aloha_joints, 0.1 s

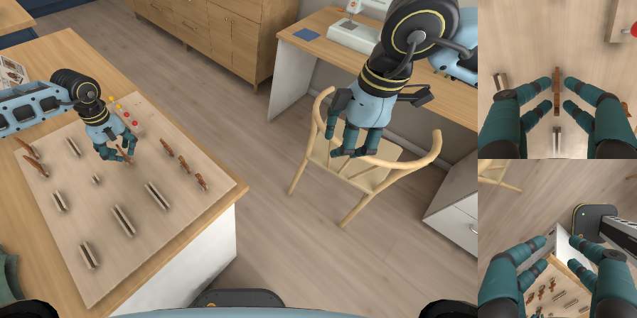R joints 95 58 -79 120 -80 101 63, 399 -201 242, 0 1 -100, -100 0 0, 29, tips 19 -23 131, 19 23 131, -19 22 131, -19 -22 131. L joints 87 58 -103 85 -90 75 -19, 514 342 60, 0 0 -100, 69 -72 0, 16, tips 19 16 131, 19 -16 130, -19 -15 130, -19 16 130. Torso joints 730. Base. Head 0 55. Camera 126 0 579, 57 0 -82, 0 -100 0
[1.518, 1.006, -1.795, 1.484, -1.575, 1.301, -0.328, 0.14, 0.019, 0.016, 0.131, 0.019, -0.016, 0.130, -0.019, -0.015, 0.130, -0.019, 0.016, 0.130, 1.650, 1.020, -1.375, 2.102, -1.400, 1.766, 1.101, 0.26, 0.019, -0.023, 0.131, 0.019, 0.023, 0.131, -0.019, 0.022, 0.131, -0.019, -0.022, 0.131, 0.730, 0.000, 0.000, 0.000, 0.000, 0.961]

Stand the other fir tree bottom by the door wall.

[1.485, 0.998, -1.803, 1.471, -1.588, 1.261, -0.329, 0.04, 0.019, 0.009, 0.129, 0.019, -0.005, 0.127, -0.019, -0.005, 0.127, -0.019, 0.006, 0.127, 1.650, 1.021, -1.375, 2.103, -1.399, 1.766, 1.102, 0.26, 0.019, -0.023, 0.131, 0.019, 0.023, 0.132, -0.019, 0.022, 0.131, -0.019, -0.022, 0.131, 0.730, 0.000, 0.000, 0.000, 0.001, 0.961]
